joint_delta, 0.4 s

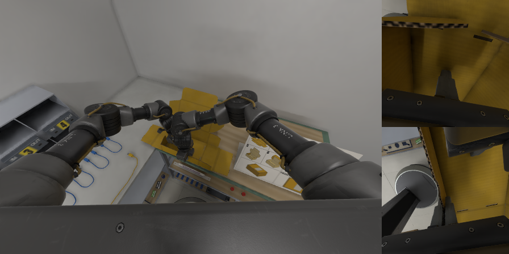R joints 73 -7 -112 82 -71 -12 115, 405 16 62, -3 -6 -100, 91 -41 -1, 3. L joints 67 11 -99 68 -61 -4 30, 509 61 35, -10 -23 -97, 91 -41 0, 0. Torso joints 870. Base. Head -1 54. Camera 122 -1 756, 58 -1 -81, -2 -100 0

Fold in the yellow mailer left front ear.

R499502500501503498498497 L495497497489505501493501 B500500500
